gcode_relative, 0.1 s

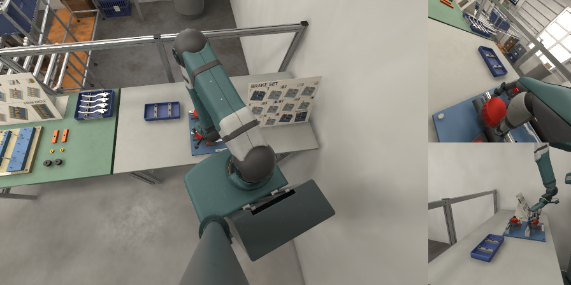R 388 49 124, 0 0 -100, 99 11 0, 21, tips -5 22 125, 36 73 126, 6 44 69. Base. Head -25 68. Camera -9 149 1002, 34 -16 -93, -42 -91 0

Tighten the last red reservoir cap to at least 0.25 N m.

G91 G1 X0.0 Y0.0 Z0.0 A0.0 B0.0 C0.0 S7.8
M100 (thumb) 0.9 -0.9 -0.6
M100 (index) -1.7 0.5 -1.0
